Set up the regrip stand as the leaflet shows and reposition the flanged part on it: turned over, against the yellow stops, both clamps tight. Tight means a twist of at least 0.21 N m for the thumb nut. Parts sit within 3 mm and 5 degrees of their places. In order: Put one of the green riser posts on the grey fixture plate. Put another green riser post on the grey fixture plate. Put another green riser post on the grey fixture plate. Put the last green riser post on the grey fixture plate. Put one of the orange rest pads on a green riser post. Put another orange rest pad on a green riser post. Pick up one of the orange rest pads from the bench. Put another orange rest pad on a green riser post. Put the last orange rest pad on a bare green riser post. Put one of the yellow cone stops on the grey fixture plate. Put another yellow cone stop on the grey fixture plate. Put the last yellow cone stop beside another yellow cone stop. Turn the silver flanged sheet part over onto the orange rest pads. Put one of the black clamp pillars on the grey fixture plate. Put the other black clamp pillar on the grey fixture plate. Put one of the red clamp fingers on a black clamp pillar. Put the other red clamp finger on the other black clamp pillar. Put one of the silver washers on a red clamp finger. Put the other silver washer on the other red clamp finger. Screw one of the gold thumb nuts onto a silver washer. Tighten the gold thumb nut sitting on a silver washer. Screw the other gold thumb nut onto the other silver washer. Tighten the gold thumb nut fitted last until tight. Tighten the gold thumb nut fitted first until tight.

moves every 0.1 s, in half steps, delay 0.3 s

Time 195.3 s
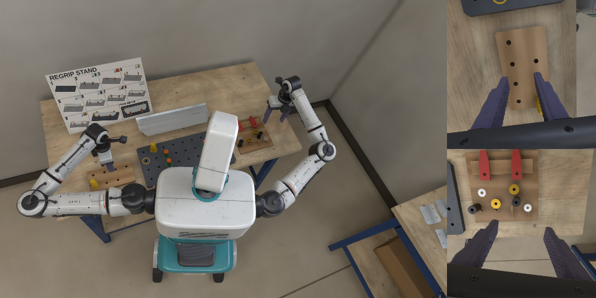C560 R605790455500600500598500518077e637746391 L419812392500600500537500407042e384756326

L461528466
L482546483
L496546494e506504489
L500536500
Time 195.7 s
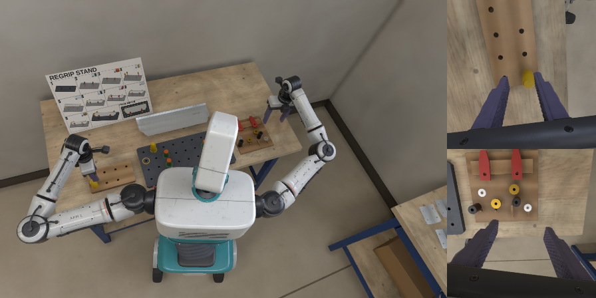C560 R604790455500600500598500518077e637746391 L405812380500600501537500407042e389758308

L500528500
L501526498
L501522498
L500518500
